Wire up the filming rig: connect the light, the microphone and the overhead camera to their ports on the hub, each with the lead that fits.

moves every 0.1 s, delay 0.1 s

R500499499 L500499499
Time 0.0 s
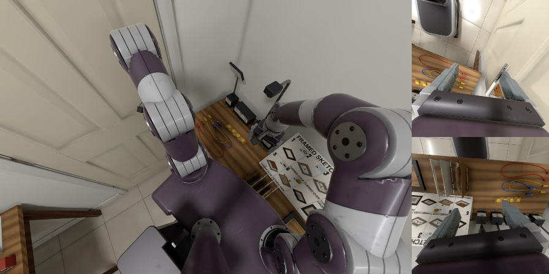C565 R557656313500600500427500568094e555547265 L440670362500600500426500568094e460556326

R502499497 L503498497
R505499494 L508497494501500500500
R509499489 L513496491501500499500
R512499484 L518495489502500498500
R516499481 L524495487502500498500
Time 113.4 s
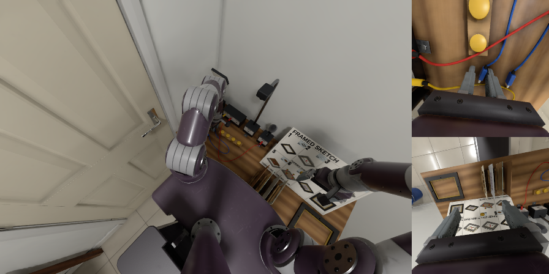C565 R598654266500600500427500568094e571538239 L512733376499600501427500432026e505611351

L501499498507503505495
L501499497509504507500
L500499497510504509500
L500498497511504509500
L500497497511504509500
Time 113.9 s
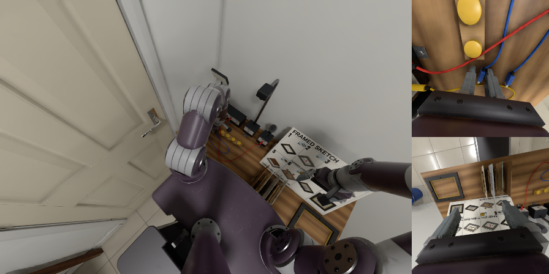C565 R598654266500600500427500568094e571538239 L512733375488598515422500437024e508613341

L500497498510504508500
L500498499509503506503
L499499499507502505500
L499499499504502504500
L500499499502501502495
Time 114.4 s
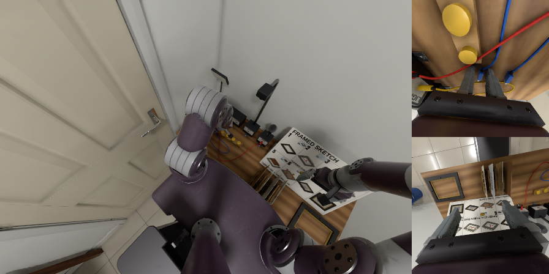C564 R598654266500600500427500568094e571538239 L512733375476591534418500442027e509619327

hold
hold
hold
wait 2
L500500498500500500496e503498504
L500500498500500500478
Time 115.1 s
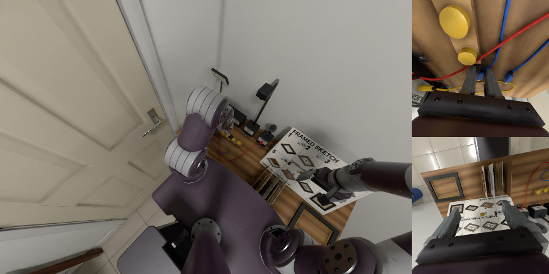C564 R598654266500600500427500568094e571538239 L513733375475590535418500443022e509619326

hold
hold
hold
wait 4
R499505501501500499497e500501500 L499492499500501500500e501491503
R499512503503499498494 L498484500500503500500
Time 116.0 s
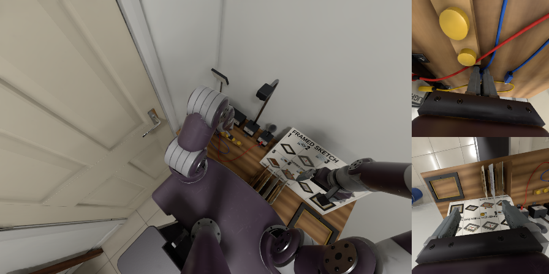C564 R598655266500600500427500568094e571539239 L513733374475590535418500443009e510619327

R499518505504499496500e503504505 L496477501500504500500e498475504
R499524507506499494500 L494471502500505500500e498468506
R499529509508498493500e508506512 L494464502500506500500e496462504
R500531511510497491495 L495461502500507500500
R501525515512497490500 L496464501500509501500
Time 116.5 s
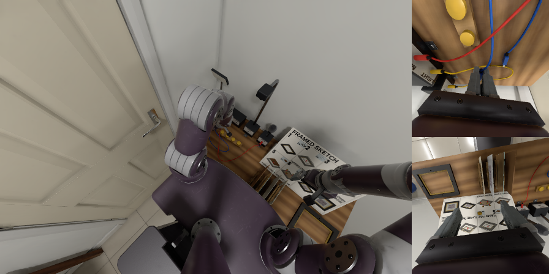C565 R598668270510599511425500566083e577547247 L510717375480591538412501452009e507599328

R502515518513498490497 L498468500500512501500e493469497
R505506521513498490500 L499471499499514500500
R507500524513497490500 L499472499499515500500
R505497526512495491500e499505503 L498474498500516500500e488476491
R502495526511492492495 L498474498500516500500
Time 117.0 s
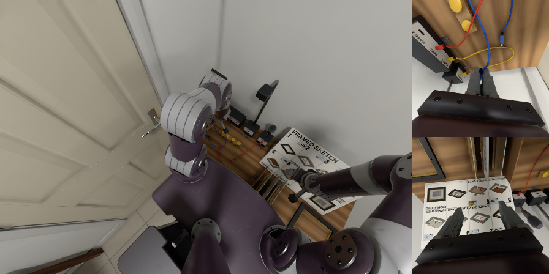C565 R601675282526591533421500562080e578554254 L510701375490591541403501476009e501585323

R499495526510490494500 L498475496500516500500
R494497525509488495497 L498476494500516500500
R490498523508486496500e500505503 L499478494500516501500e489480490
R487498521507486497497 L498480494500516501500
R484499521507486498500 L498482494500516500500
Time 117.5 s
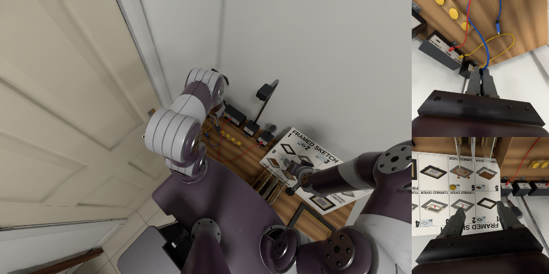C564 R598673297526581553410500543069e577559257 L509688373503590543400500507009e495574316

R484500519506486499500 L498484495500515500500
R490499510504491500500 L498491497500509500500
R496499503 L499497499
hold
R500499499
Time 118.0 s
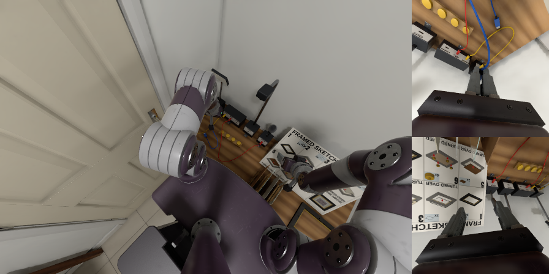C564 R593673303518576562404499529069e578561259 L508683371510590541403500524009e491571313

hold
Le499502497
Re502500503 Le499502496
hold
hold
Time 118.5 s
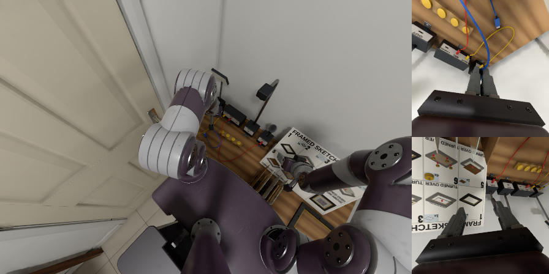C564 R593673303518576562404499529069e579560260 L508683372510590542403500524009e491572312

R495500504501496500503 L500497498500504500500
R487500511504490499500 L499492495500510500500
R481500516506487499492 L498491493500515500500
R479498517507486500500 L498492493500516500500
R479497517507486501497 L499495493500516500500
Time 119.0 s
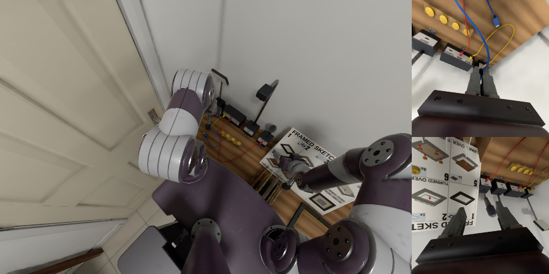C564 R589674308510573567401498517064e578563262 L508681370516590540407500537009e489570311

R480497518508486501500 L500498493500516500500
R480497518509487501497 L500500492500516500500
R479498518509487502500 L500499492500516500500
R478500517509486502500 L499499492500515500500
R477501514508486502500 L500499492500515500500
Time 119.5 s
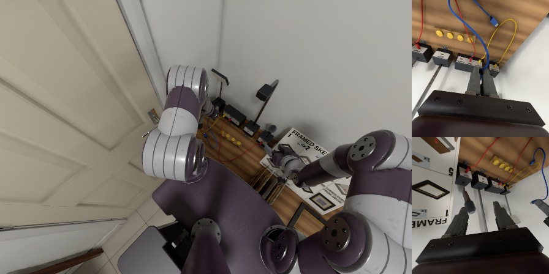C564 R577673318491563578400496491058e579568267 L508679366527590533423500564009e486568311

R476502512508486503495 L501500491500516500500
R476503510508487504500 L500500490500516500500
R475504509508487504497 L501499490500516500500
R475504508508487504500 L502499490499516500500
R475504507508487505497 L502500490499516500500
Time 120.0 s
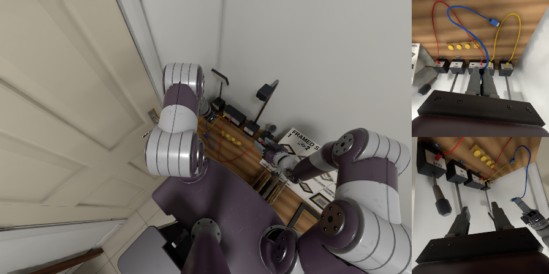C565 R564675326468550581406494466050e580578273 L508679362536590523446500584009e484567313

R475504507508486505500 L502499490500515500500
R476504507508487505500 L503499489500515500500
R477504507508487506500 L503499489500516500500
R478502508508487506495 L503500488500516499500
R478501509508488505500 L503500488500516500500
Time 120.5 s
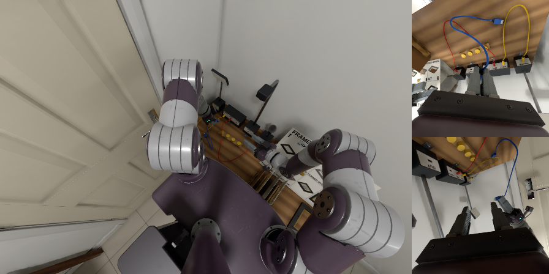C565 R551678331444534576418493443047e580590279 L510679356541591511474500597009e484567315

R478500509508488506497 L503500488500516500500
R479500508508488506500 L503500488500516500500
R480501507508488506497 L503500488500516500500
R480501506507487506500 L504500488500516500500
R479501504507487505500 L504501488500516500500
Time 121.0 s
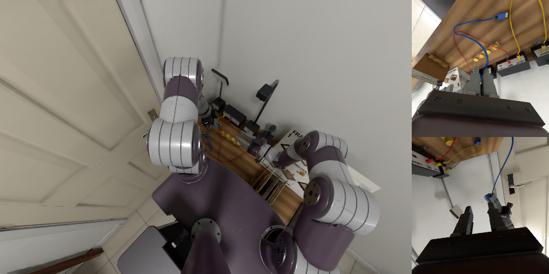C565 R538679337423514562437495423036e577605286 L512680350542590497508500600009e485567318

R479502502507487505500 L504500487500516500500
R481502500506488505495 L504499487500514500500
R484502498505490503500 L504500489500512500500
R488501498503492502497 L503500491500510500500
R492501498502494502500 L501500493500507500500
